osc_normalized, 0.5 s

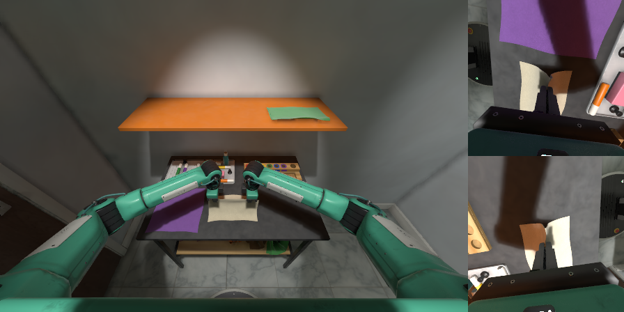R 556 -78 84, 0 0 -100, -100 2 0, 2. L 559 94 83, 0 0 -100, 100 -1 0, 2. Base. Head 0 43. Camera 139 0 771, 73 0 -68, 0 -100 0

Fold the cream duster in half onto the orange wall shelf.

[0.011, 0.003, 0.410, -0.008, -0.052, 0.025, 0.98, 0.000, -0.008, 0.411, -0.001, -0.062, 0.022, 1.00, 0.000, 0.000, 0.000, 0.000, 0.000]
